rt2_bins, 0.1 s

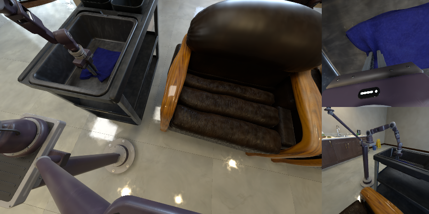R 555 98 754, 0 0 -100, 100 -5 0, 14. Camera 165 -449 1360, 35 7 -93, 21 -98 0

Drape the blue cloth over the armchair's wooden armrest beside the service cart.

0 128 127 128 128 128 128 244
